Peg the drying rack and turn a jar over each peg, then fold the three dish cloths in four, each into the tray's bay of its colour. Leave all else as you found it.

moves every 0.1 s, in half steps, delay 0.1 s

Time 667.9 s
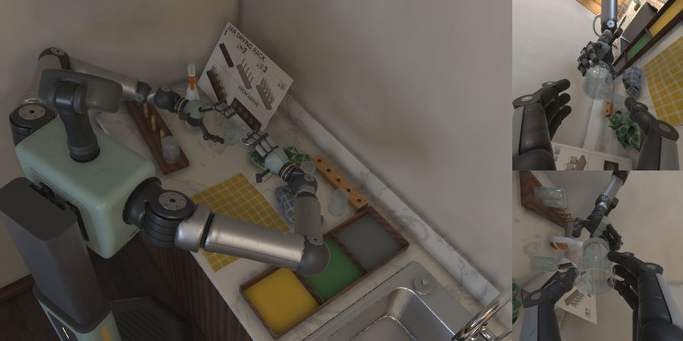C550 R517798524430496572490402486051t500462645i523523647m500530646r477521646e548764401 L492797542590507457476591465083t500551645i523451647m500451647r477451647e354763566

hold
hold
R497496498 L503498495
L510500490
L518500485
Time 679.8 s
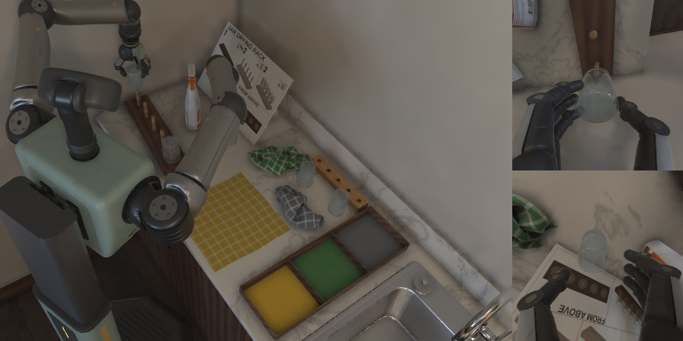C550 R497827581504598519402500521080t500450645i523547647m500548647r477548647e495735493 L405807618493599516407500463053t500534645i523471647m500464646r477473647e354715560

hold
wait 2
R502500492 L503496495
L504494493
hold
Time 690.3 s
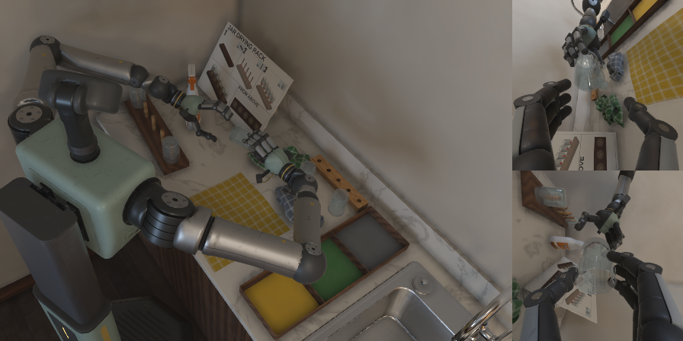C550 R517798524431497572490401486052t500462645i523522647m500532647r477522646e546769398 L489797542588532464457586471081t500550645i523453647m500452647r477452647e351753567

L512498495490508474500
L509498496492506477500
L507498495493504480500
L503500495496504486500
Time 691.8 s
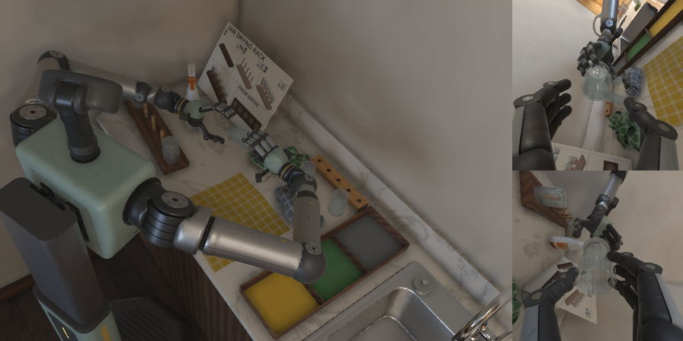C550 R517798524431497572490401486051t500462645i523522647m500531647r477522646e546769399 L492797542590507457476591465081t500550645i523453647m500452647r477452647e353766566

L503498495e512492502
L510498490e520498502
L518500485e522506501
L520502484e527506501
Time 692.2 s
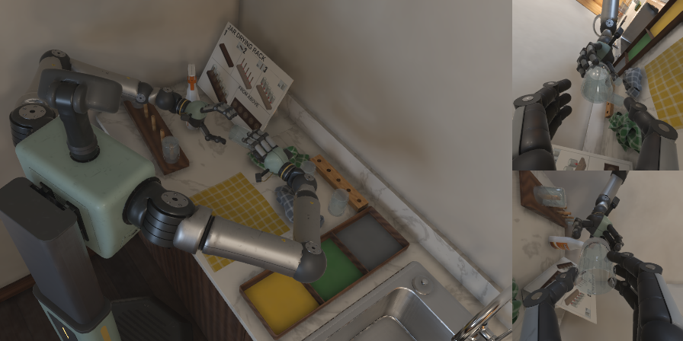C550 R517798524431497572490401486051t500462645i523522647m500531646r477522646e546768399 L495797540590507457476591465081t500550645i523453647m500452647r477452647e356765566

L521500482
L521498480
L519498483
L515498486
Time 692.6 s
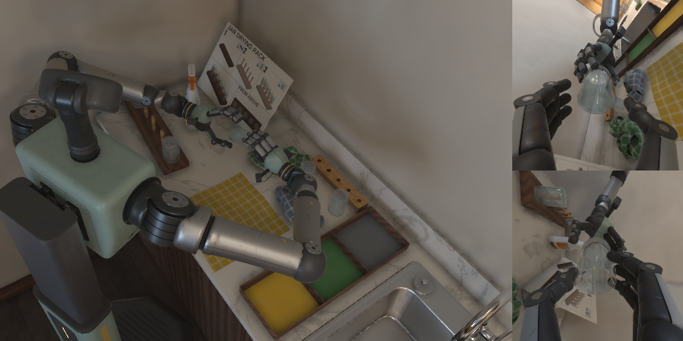C550 R517798524431497572490401486051t500462645i523522647m500531646r477522646e546768399 L500797536590507456476591465081t500550645i523453647m500452647r477452647e360766567

L510500490
L507500492
hold
hold
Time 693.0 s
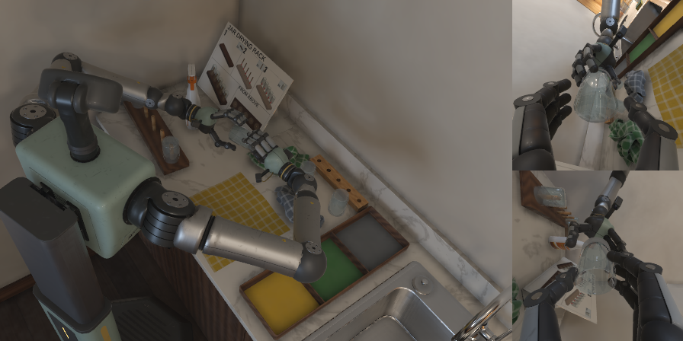C550 R517798524431497572490401486051t500462645i523522647m500531646r477522646e546768399 L502797535590508457476591465081t500550645i523453647m500452647r477452647e363767566

hold
hold
hold
L496496500
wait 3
Lt500497500i500503500m500504500r500503500
Lt500495500i500504500m500505500r500505500
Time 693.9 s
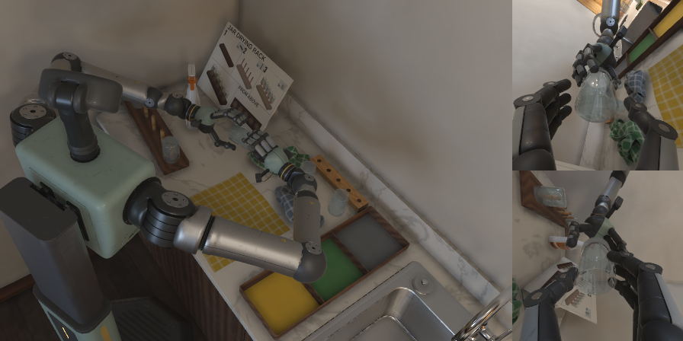C550 R517798524431497572490401486051t500462645i523522647m500531646r477522646e546768399 L502797535590507457476591465080t500550645i523453647m500452647r477452647e363767567

Li500504500m500505500
Li500504500m500505500r500505500
Lt500498500i500505500m500505500r500505500
Lt500498500i500505500m500505500r500505500
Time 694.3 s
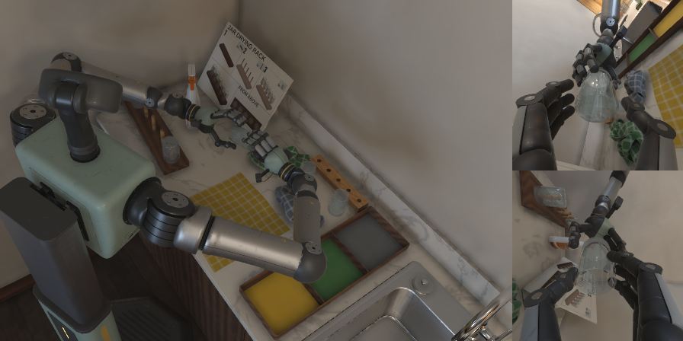C550 R517798524431497572490401486051t500462645i523522647m500531646r477522646e546768399 L502797535590507457476591465070t500545645i523458647m500458647r477458647e363767567

Lt500496500i500505500m500505500r500505500
Lt500496500i500505500m500505500r500505500
Lt500495500i500505500m500505500r500505500
Lt500495500i500505500m500505500r500505500
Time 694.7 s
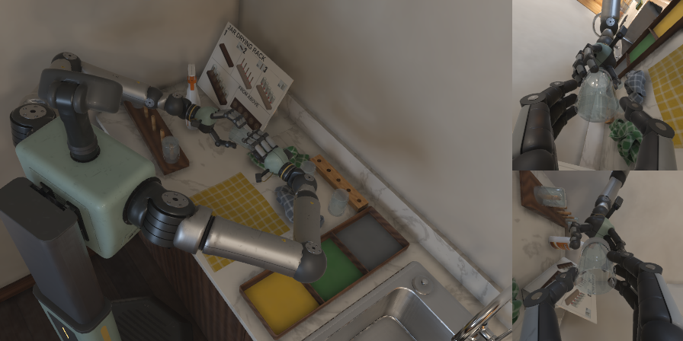C550 R517798524431497572490401486051t500462645i523522647m500531646r477522646e546768399 L502797535590507457476591465061t500542645i523464647m500463647r477464647e363767567

Lt500495500i500505500m500501500r500505500
Lt500495500i500505500m500499500r500505500
Lt500495500i500506500r500505500
R496498500502500501500 Lt500495500i500506500r500505500
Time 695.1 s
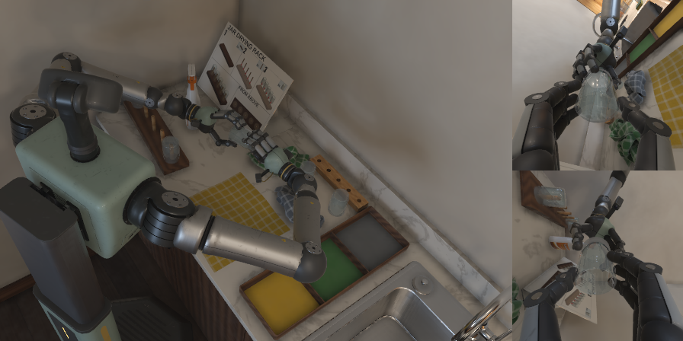C550 R517798524431497572490401486051t500462645i523522647m500531646r477522646e546768399 L502797535590507457476591465057t500537645i523468647m500463647r477468647e363767567

Lt500500499i500506500r500505500
Li500501500r500505500
Li500500499r500505500
Lt500497500i500503499m500501500r500501500
Lt500491499i500506498m500504499r500502499
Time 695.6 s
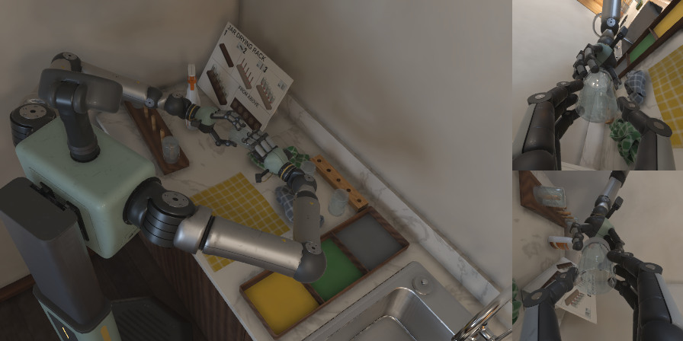C550 R517798524431496572490402486051t500462645i523522647m500531646r477522646e546769399 L502797535590507457476591465057t500538645i523470647m500463647r477474647e363767567

R498496499 Lt500486498i500508498m500507499r500504498
Lt500486497i500509498r500506498
Lm500507499r500507498
Li500509498
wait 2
Rt500507499i500497499m500496499r500497499
Rt500501500i500499500m500499500r500499500
Rt500499500i500501500m500501500r500501500
hold
Rt500499500i500502500m500502500r500502500
Ri500502500m500502500r500502500
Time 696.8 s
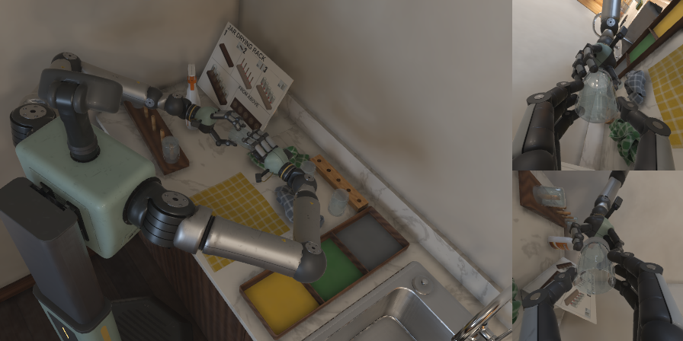C550 R517798524431496572490402485055t500460645i523523647m500532647r477523646e546769399 L502797535590507457476590465053t500535644i523471646m500464646r477474646e363767566

Rt500496500i500506500m500505500r500505500
Rt500492500i500512500m500508500r500512500
Rt500487500i500518500m500511500r500518500
Rt500488500i500519500m500512500r500519500
Rt500492500r500514500
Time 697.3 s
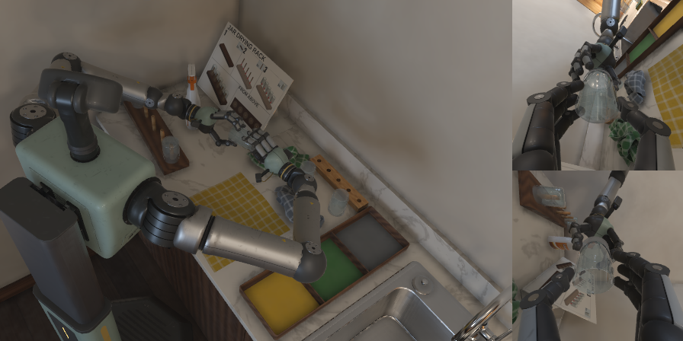C550 R517798524431496572491402485069t500453645i523534647m500540647r477534647e546769399 L502797535590508457476590465053t500535644i523472646m500465646r477474646e363767566

Rt500498500r500508500
hold
Rt500502500
Rt500503500
Rt500503500
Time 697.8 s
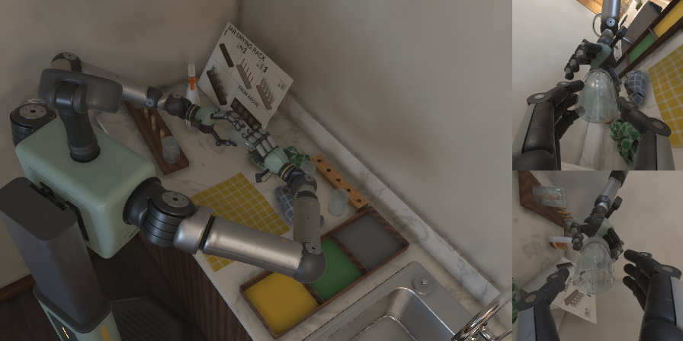C550 R517798524431496572491402485082t500448645i523547647m500548647r477547647e546769399 L502797535590508457476591465053t500535644i523472646m500465646r477474646e363767567

Rt500503500
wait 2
R510498490
R525500480498500499500
R542500471496500495500
R550498468493502492500 L497498498502500501500
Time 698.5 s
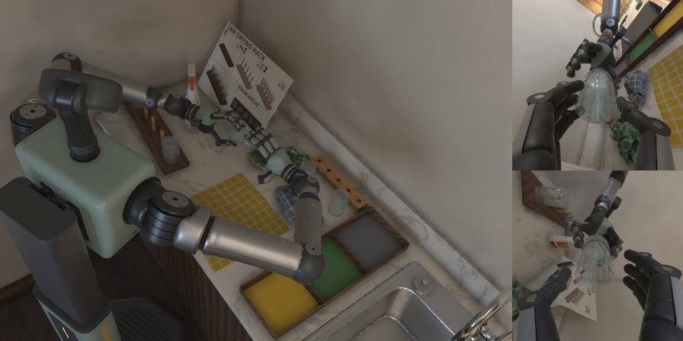C550 R520798522431497572490401486080t500450645i523547647m500548647r477547647e546768397 L502797535590508457476591465053t500535644i523472646m500465646r477474646e363767567

R542500478489502487500 L493498501503498506500
R528500491483502481500 L487496502505496512500
R521500500481504480500 L481496505507494520500
R515500502481504480500 L475496507510494526500
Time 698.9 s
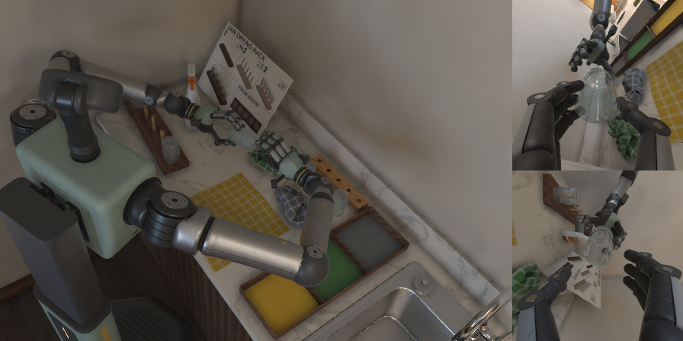C550 R530799518432509573481402495080t500450645i523547647m500548647r477547647e546763394 L501797535590513458472590467053t500535644i523472646m500465646r477474646e362764567

R515502502481504480500 L473496508511492529500
R517502503482504479500 L474496506511492529500e495442504
R517502503480504478500e507470516 L475496507511492529500
R515500502480504479500e508466518 L478496506511492529500
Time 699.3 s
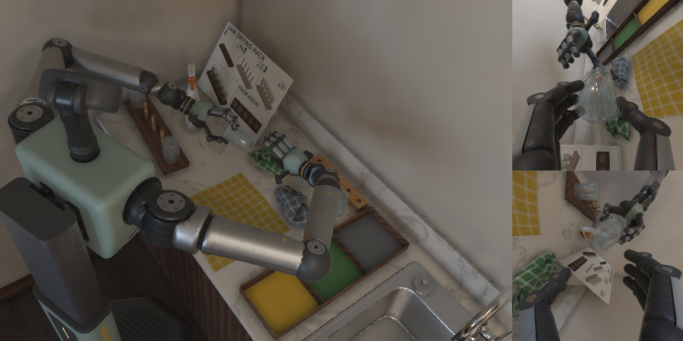C550 R534801518438531572465407510080t500450645i523547647m500548647r477548647e547756395 L496797537586537466453584472053t500535644i523472646m500465646r477474646e359750568

R517498503481504480500 L475494507510490531500
R515504502481504480500 L474498506510490531500
R515502502481504480500 L476496505511492529500
R515500502481504480500 L478496506513492530500
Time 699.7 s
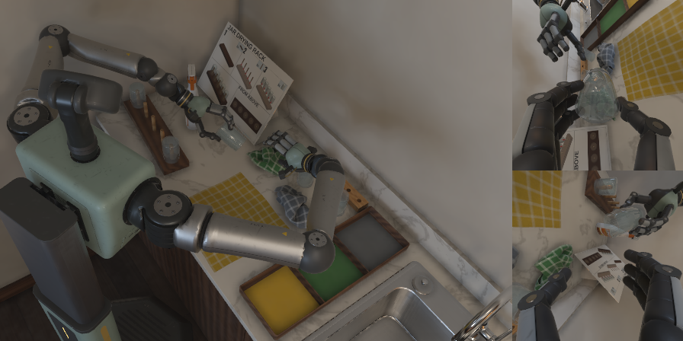C550 R539802519446550568453415524080t500450645i523547647m500548647r477548647e548750398 L491798539577558476437573473053t500535644i523472646m500465646r477474646e361739567

R515500502481504480500 L477496508513492530500
R515502502481504480500 L476496505511492529500
R515502502481504480500 L476496505511492529500
R516500504481504480500 L477496508511492529500
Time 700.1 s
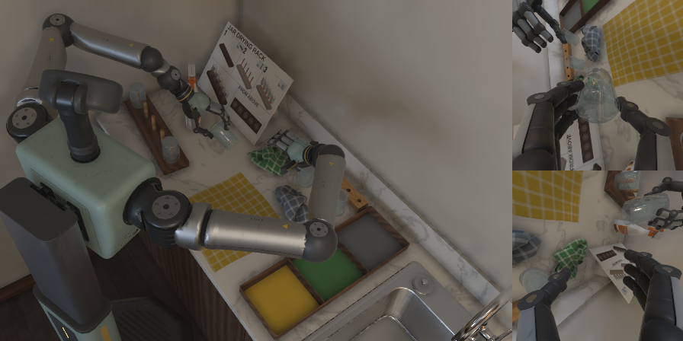C550 R543803519455564562443425535080t500450645i523547647m500548647r477548647e549747401 L487798540565574484425561474053t500535644i523472646m500465646r477474646e366731566

R516500504481504480500 L477496508511490529500
R514502503482504479500 L477498508511490529500e551450478
R514502503480504478500 L475498507510492531500
R517504503480504479500 L469496510511492529500
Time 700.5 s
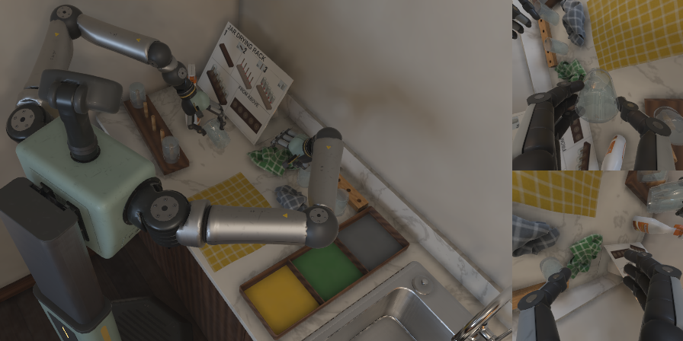C550 R547804520469579552433442548080t500450645i523547647m500548647r477548647e549740411 L481798542545589496414543473053t500535644i523472646m500465646r477474646e378717561

R520508509481504480500 L454500520511492529500
R522510514481504480500 L439502530511492529500
R524514518481504480500 L428504538510492526500
R528518520481504480500 L422504541508492523500e486480492
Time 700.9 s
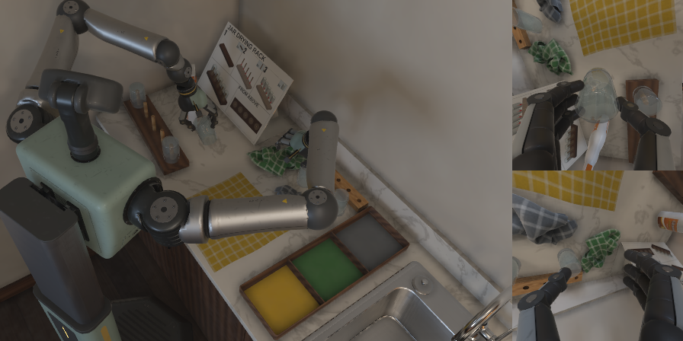C550 R552806522481589542428458556080t500450645i523547647m500548647r477548647e549737419 L472799546527596504408527470053t500535644i523472646m500465646r477474646e381713558

R529522521481504480500 L421506543509494521500
R529520521482504479500 L421504543509494521500
R531522522482504479500 L421504543508494523500e487472486
R529522521481504480500e475488578 L424506542506494522500e491468483
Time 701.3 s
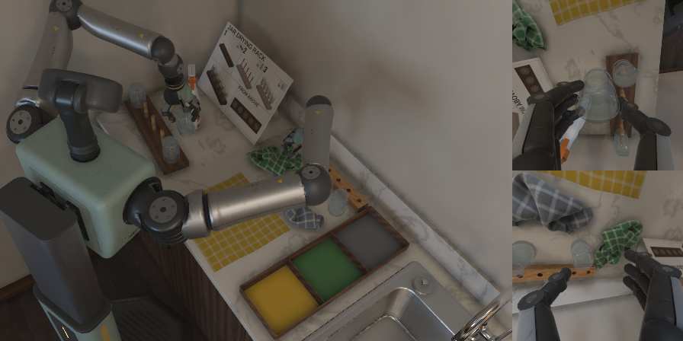C550 R560811526495595529425477562080t500450645i523547647m500548647r477548647e546734433 L455800556510599511407513467053t500535644i523472646m500465646r477474646e377709557

R529530521483504481500e471494580 L425504547506494517500e485486494
R528538520486504480500 L428506554506496515500e477500503
R515546513489504487500 L435506562504498509500e471506507
R506544506495502493500 L443504569502498505500e466510508
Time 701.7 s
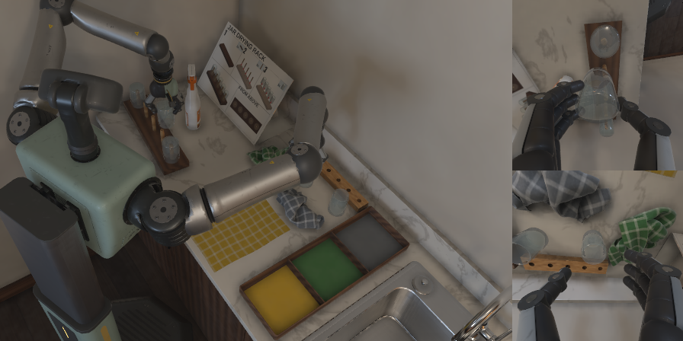C550 R567818531509598517425496566080t500450645i523547647m500548647r477548647e540733449 L439802567496599515407502463053t500535644i523472646m500465646r477474646e372705556

R502536501 L448502572e466512508
R499526497 L451502571502500501500
L452502574
R497502496 L453506572
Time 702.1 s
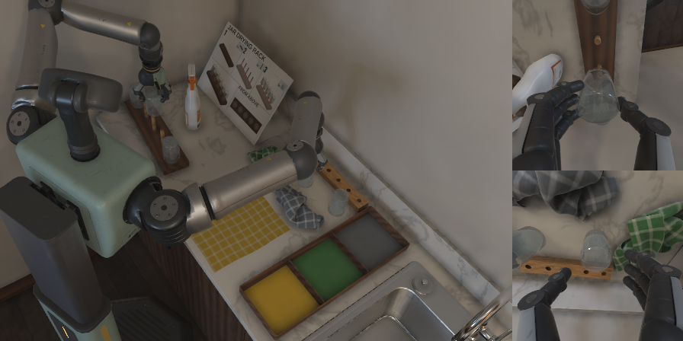C550 R568827532513598514425500567080t500450645i523547647m500548647r477548647e540737452 L425803585494599516407500463053t500535644i523472646m500465646r477474646e361708558

L458508562
L465510549i500508499r500506499
L473510535
L483508522
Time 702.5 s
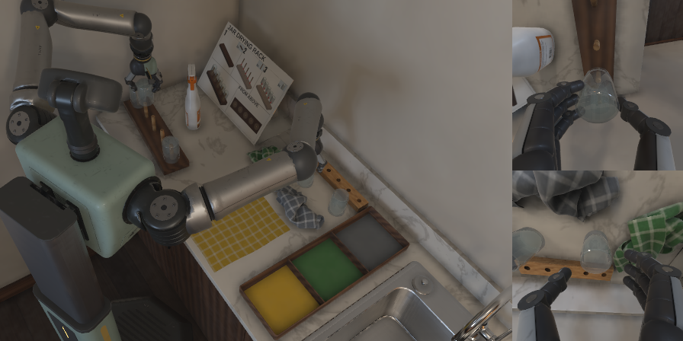C550 R568827532513598515425500567080t500450645i523547647m500548647r477548647e540737452 L418805597493599516407500463053t500535644i523472646m500465646r477474646e357711559

L490504510
hold
hold
hold
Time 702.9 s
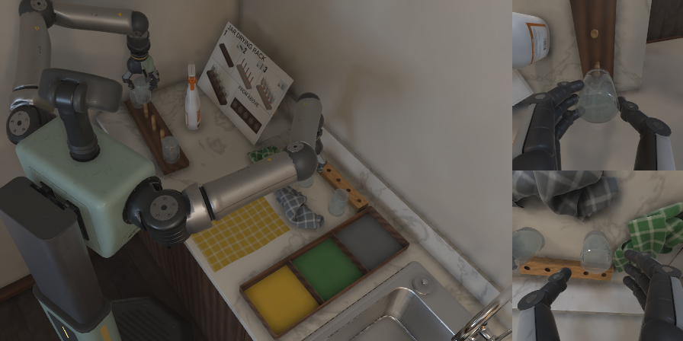C550 R568827532513598515425500567080t500450645i523547647m500548647r477548647e540737452 L415807600493598516407500463053t500535644i523472647m500465646r477474646e356713559

hold
hold
R499500497 L502496497
R500500496
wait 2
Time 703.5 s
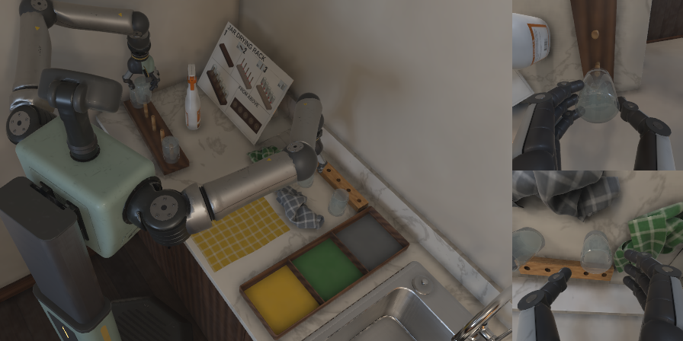C550 R568827532513598515425500567080t500450645i523547647m500548647r477548647e540737452 L415807600493598516407500463053t500535644i523472647m500465646r477474646e356713559

hold
R497502496 L500506496
R497506496 L501516494
R498510499 L501522494
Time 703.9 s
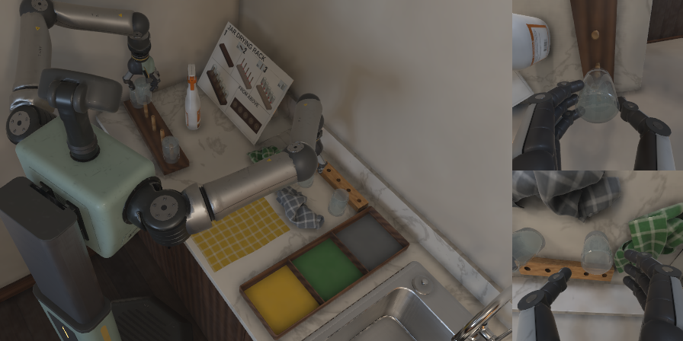C550 R568828531513598515425500567080t500450645i523547647m500548647r477548647e540737452 L416808600493598516407500463053t500535644i523472647m500465646r477474646e356713559

R498512499 L501526494
R499516497 L501532494
R497520496 L501538494
R497520496 L500536496
